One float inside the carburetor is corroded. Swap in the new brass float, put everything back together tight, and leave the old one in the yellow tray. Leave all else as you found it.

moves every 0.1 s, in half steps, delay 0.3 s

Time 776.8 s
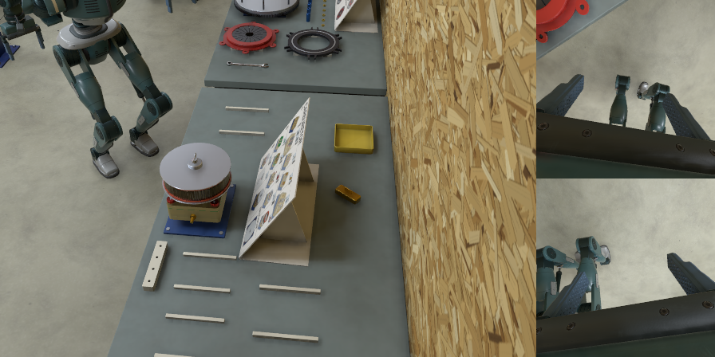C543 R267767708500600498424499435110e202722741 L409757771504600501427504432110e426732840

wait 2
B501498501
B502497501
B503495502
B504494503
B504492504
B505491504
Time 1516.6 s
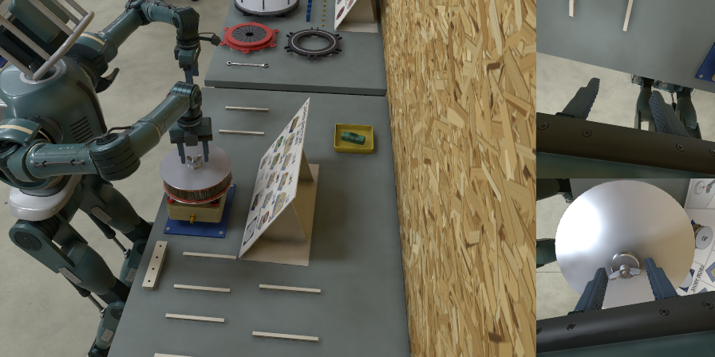C543 R446753535501600501600499507052e418688467 L439748622502600504491504401071e390710680

R500500500500416500500
R500500500500404500500
R500500500500398500500
R500500500500396500500
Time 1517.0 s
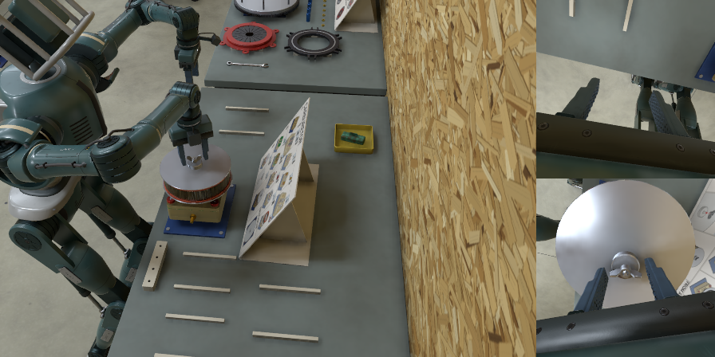C543 R446753535501600501591499541052e419690466 L439748622502600504491504401071e390710680

R500500500500398500500
R500500500500398500500e502508500
R500500500500398500500
R500500500500398500500
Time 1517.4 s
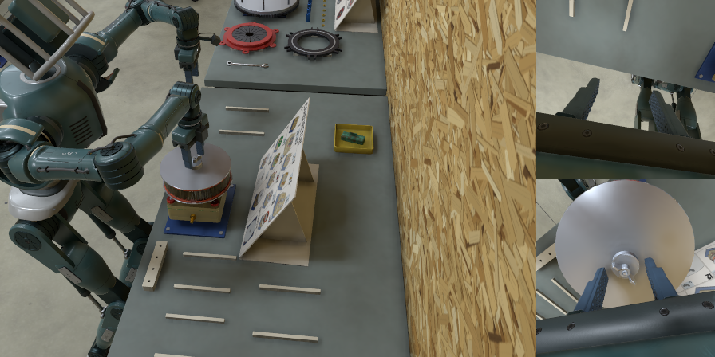C543 R447752536499600502538499592052e420694465 L439748622502600504491504401071e390710680

R500500500500398500500
R500500500500398500500
R500500500500398500500
R500502500500398500500
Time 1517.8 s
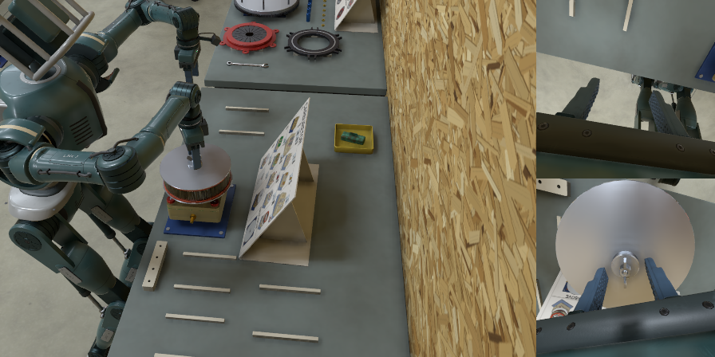C543 R447752536498600501461499592052e420696465 L439748622502600504491504401071e390710680

R500500500500398500500
R500500500500398500500
R500500500500398500500e500506500
R500500500500398500500
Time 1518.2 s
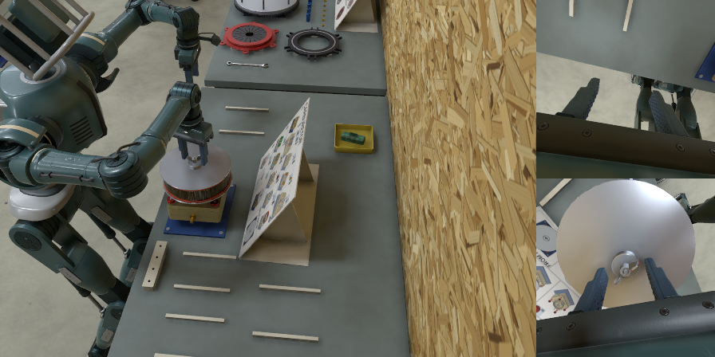C543 R446752537499600499408499538052e421699465 L439748622502600504491504401071e390710680

R500500500500398500500
R500500500500398500500
R500502500500396500500
R500500500500398500500
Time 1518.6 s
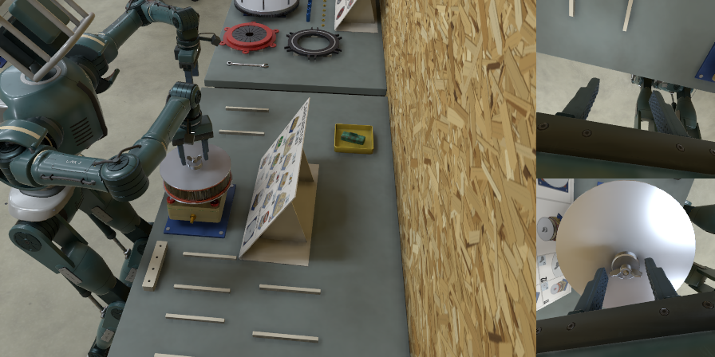C543 R446753537499600498408499462052e421701465 L439748622502600504491504401071e390711680

R500500500500408500500
R500500500500422500500e502500502
R500500500500446500500
R500502500500468500500
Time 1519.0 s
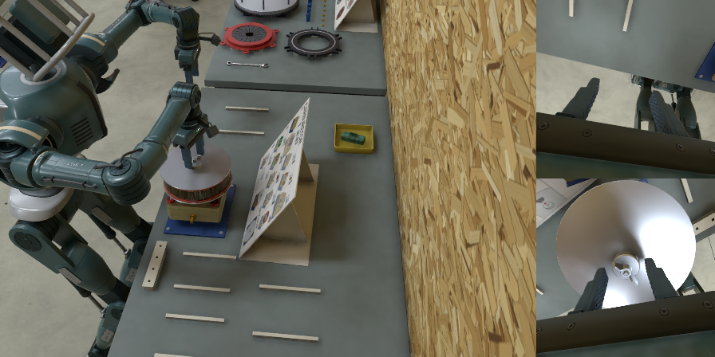C543 R445753536501600499462499408052e422704465 L439748622502600504491504401071e390711680

R500502500498484500500
hold
R500500500500500500500
R500500500500500500460
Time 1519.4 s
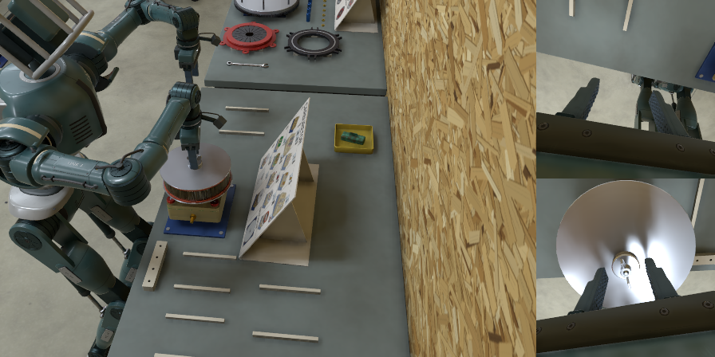C543 R445753536501600499506499400052e422704465 L439749622502600504491504401071e390710680

R500500500500500500460
R500500502500500500460
R500500500500500500460
R500500500500500500467
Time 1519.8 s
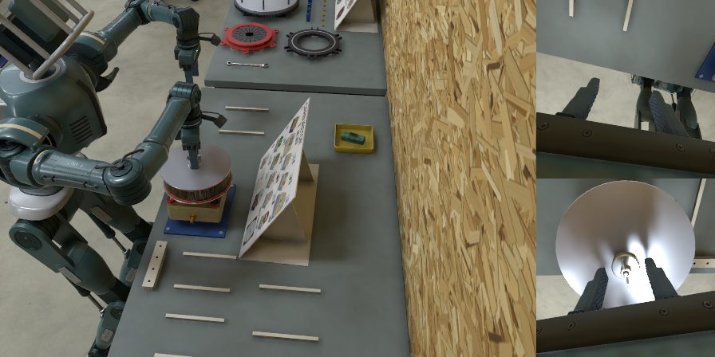C543 R445753536501600499507498400050e422704465 L439748622502600504491504401071e390710680

hold
hold
hold
R500500502500502500500
